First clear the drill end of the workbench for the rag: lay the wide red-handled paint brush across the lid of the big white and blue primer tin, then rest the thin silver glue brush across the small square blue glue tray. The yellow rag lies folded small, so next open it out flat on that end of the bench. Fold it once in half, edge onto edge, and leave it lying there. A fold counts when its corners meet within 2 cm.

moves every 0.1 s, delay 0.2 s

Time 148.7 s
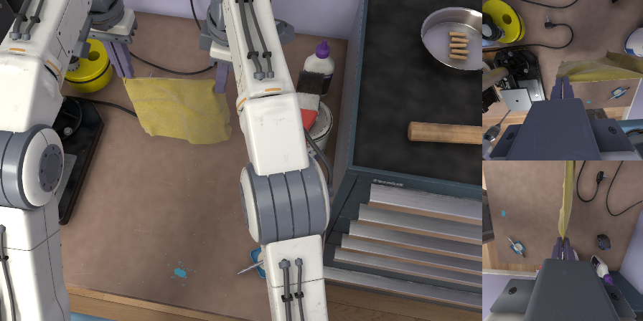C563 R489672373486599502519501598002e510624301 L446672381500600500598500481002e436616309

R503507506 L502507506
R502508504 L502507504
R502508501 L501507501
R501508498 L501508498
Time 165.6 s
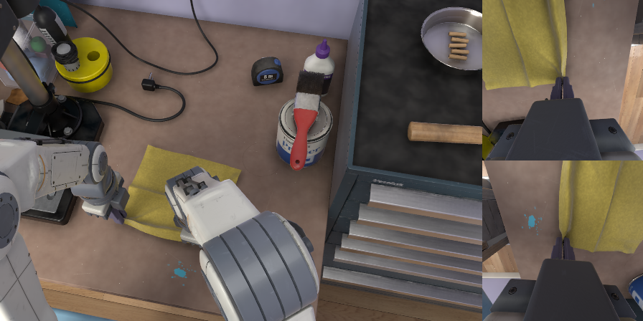C563 R479727320499600500528500596003e502609276 L436727333501600500472500404002e431605288

R502488509 L503487509
R503488510 L503487510
R503488511 L503488510
R504488512 L503488512
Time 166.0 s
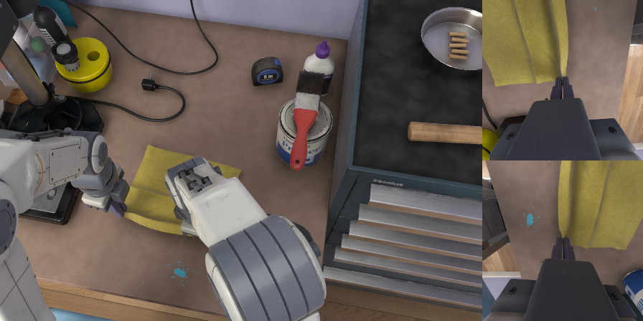C563 R479723322499600500528500596003e504608275 L436723335501600500472500404002e431604287

R504489513 L504489512
R505490514 L504490513
R504491515 L505491514
R504492516 L505491516
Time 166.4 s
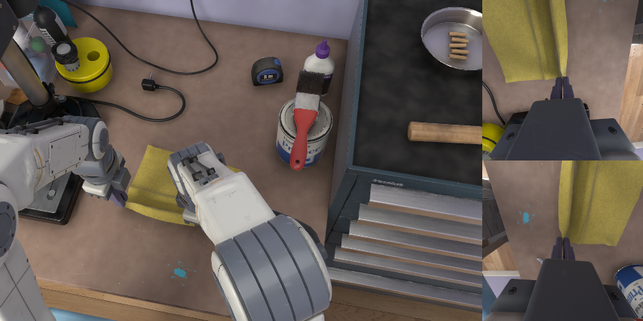C563 R481719326499600500528500596003e505608276 L438719339501600500472500404002e432604287

R505492517 L505491517
R506493517 L505492518
R506494517 L506494517
R505496517 L506497517
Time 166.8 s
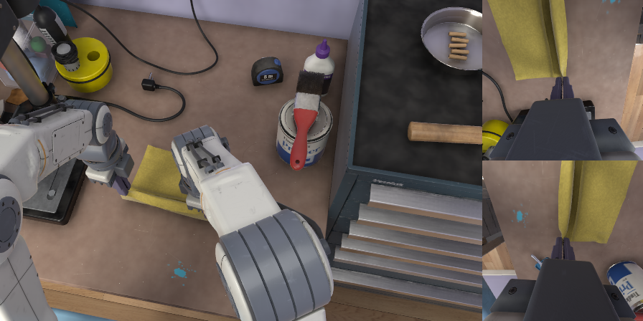C563 R482716332499600500528500596003e505609278 L439716344501600499472500404002e432605289

R505498518 L506499517
R505500517 L506501518501500500500
R505503518 L506503518
R505505517 L506504517
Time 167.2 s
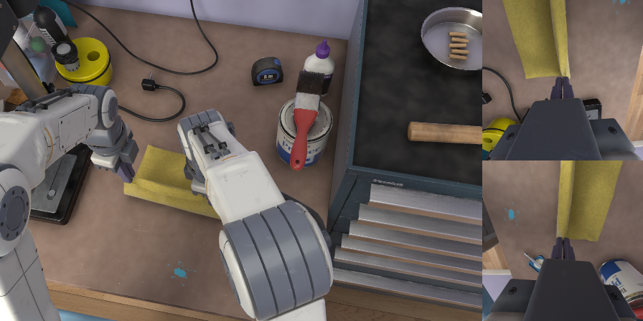C563 R484715338499600500528500596003e506611281 L441715350501600499472500404002e433607293

R505506516 L505506516
R505507515 L504507516
R504508514 L504508515
R504509514 L503508514
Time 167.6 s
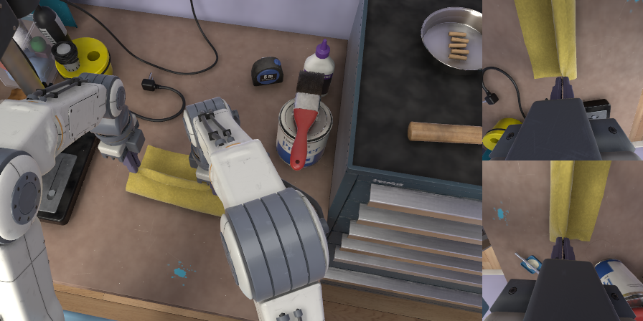C563 R486716344499600500528500596003e506613286 L443716356501600500472500404002e434609298

R503509513 L503509512
R503509512 L503509510
R503509510 L503509510
R503509509 L503509509
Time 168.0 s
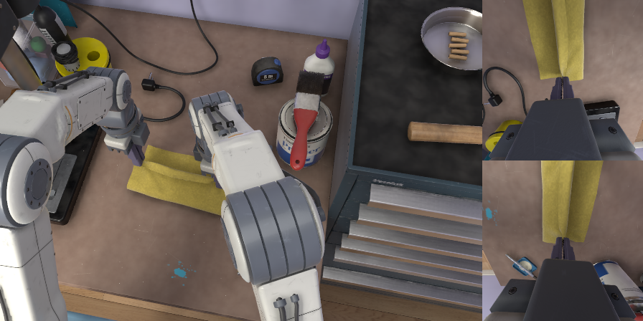C563 R487719348499600500528500596003e505616290 L444719361501600500472500404002e435612303

R503509508 L503510508
R502509507 L503510508
R502509507 L502509507
R501508506 L502509506
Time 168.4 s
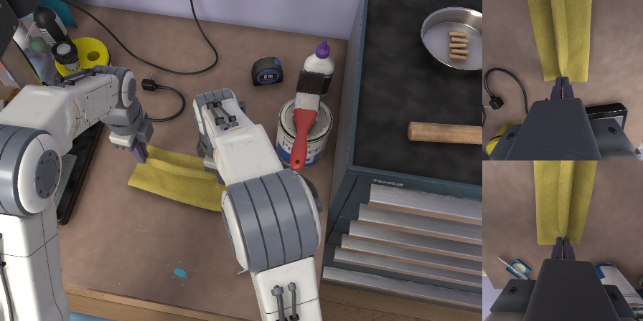C563 R488722351500600500528500596003e505618293 L445722364501600500472500404002e436614307

R501508505 L501508505
R501507503 L501506505
R501505502 L500504503
R501502501
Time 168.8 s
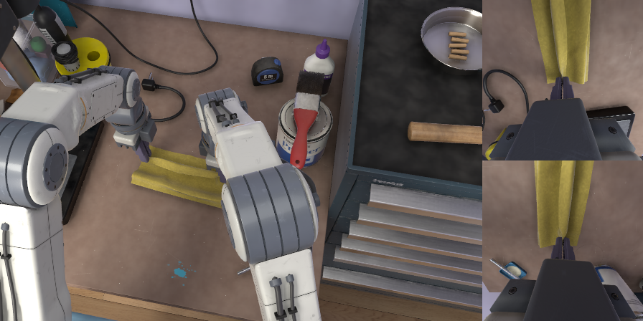C563 R489725353499600500528500596003e505620295 L446725366501600500472500404002e437616309

hold
hold
R500502501 L500502500
R500504501 L500503501
R500506502 L500505501
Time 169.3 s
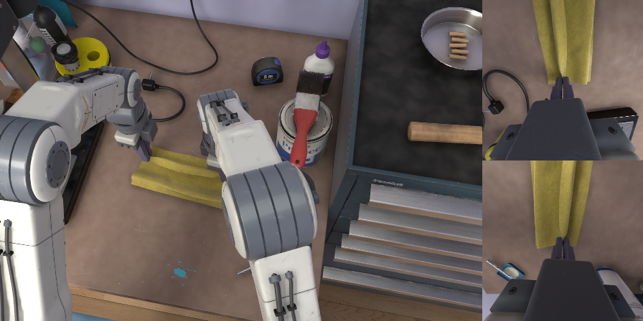C563 R489726354499600500528500596003e505620296 L446726366501600500472500404002e437617310

R500506502 L501506501
R501506502 L501506501
R501506502500500500515 L501506502500500500514
R501504503500500500507 L501505504500500500508
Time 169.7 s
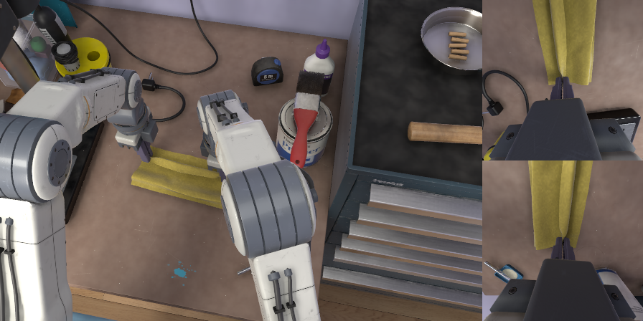C563 R489728354500600500528500596003e505622297 L446728367501600500472500404002e437617311

R502503505500500500503 L502503506500500500506
R502501506 L502502506
R502501507500500500511 L502500506500500500513
R502500507 L501500506
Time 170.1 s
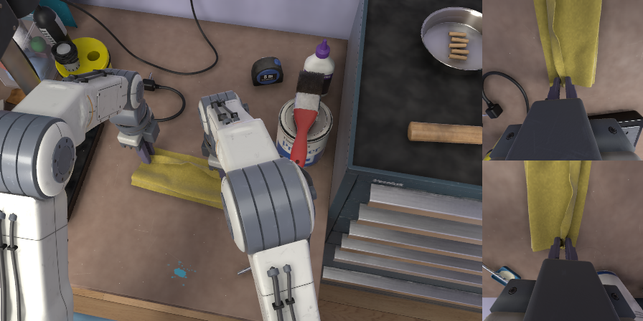C563 R489729356500600500528500596020e505623298 L446729368501600500472500404020e437619313

R502500506500500500506 L502500506500500500506
R501500505 L502500505
R501500503 L502500504
hold
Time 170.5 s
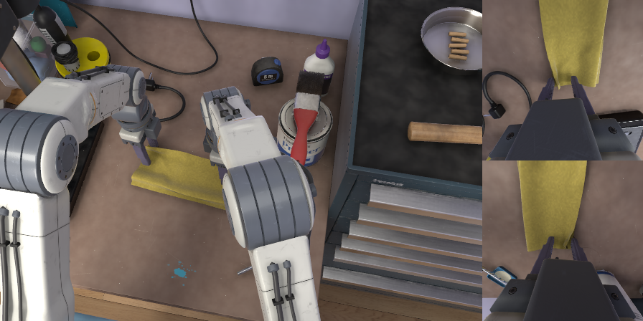C563 R490730358499600500528500596035e505624300 L447730370501600500472500404035e438620314

L500500501
hold
hold
R501500502 L500499503
R503499504 L500499505
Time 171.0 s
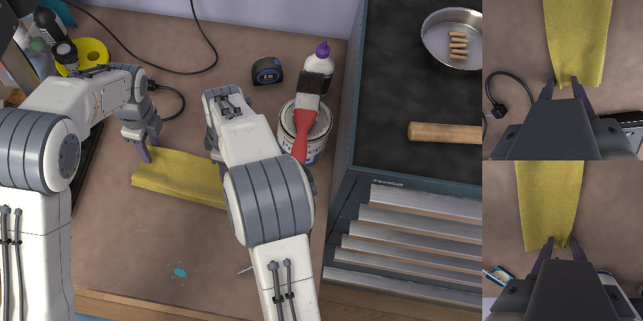C563 R490730358500600500528500596035e505624300 L447730371501600500472500404035e438620314

R506499507 L500499509
R508499508 L500499511
R509499509 L500500512
R508499510 L501500512
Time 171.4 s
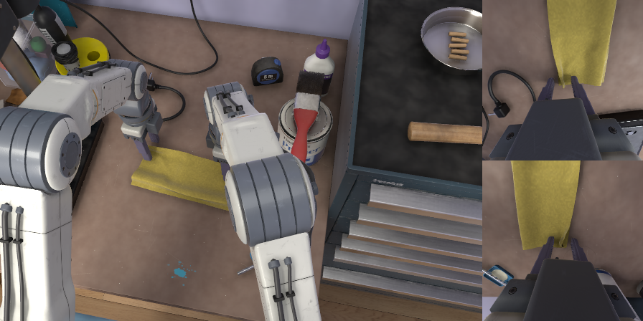C563 R492729360500600500528501596035e506625301 L447729373501600500472500404035e438621316

R507501510 L501501511
R505503509 L501503510
R504504508 L501504509
R503504506 L502504507
